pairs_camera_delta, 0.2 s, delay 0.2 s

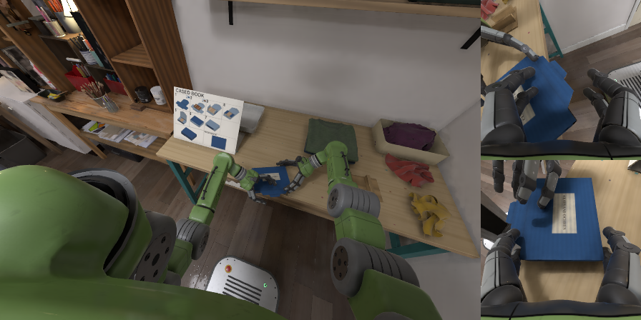R 220 85 809, -72 47 50, -10 -79 60, 126, tips 19 -71 146, 18 73 146, -18 76 145, -18 -75 145. L 125 151 750, 77 56 31, -51 83 -22, 80, tips 18 48 147, 18 -48 147, -18 -47 146, -18 47 147. Base. Camera 732, 0 -61 -79

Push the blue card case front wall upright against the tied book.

R: position x=+3 y=+18 z=-13 rotation rx=-0.2 ry=+4.3 rz=+7.2 thumb thumb_x=+0 thumb_y=+0 thumb_z=+0 index index_x=+0 index_y=-1 index_z=+1 middle middle_x=+0 middle_y=-14 middle_z=+5 ring ring_x=+0 ring_y=+9 ring_z=+3 | L: position x=-2 y=+8 z=-5 rotation rx=-0.3 ry=-0.3 rz=+0.1 grip=+1 thumb thumb_x=+0 thumb_y=-1 thumb_z=+0 index index_x=+0 index_y=+0 index_z=+0 middle middle_x=+0 middle_y=+3 middle_z=+0 ring ring_x=+0 ring_y=+0 ring_z=+0 | base forward=+0 left=+0 turn_left=+0.0
